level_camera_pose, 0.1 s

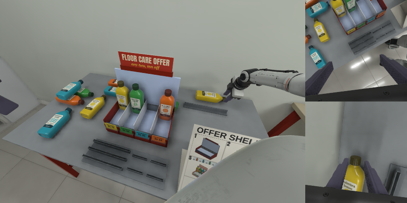R 497 534 612, 11 90 42, -24 44 -87, 42. L -321 153 193, 16 97 21, 79 0 -61, 128. Base. Head -30 43. Camera 591, 0 68 73, 100 0 0
R624633403511590542476544413042 L420538298516597521579500439128 B500500500 E500500

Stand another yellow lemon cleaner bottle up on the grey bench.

R625637405511590542476544413042
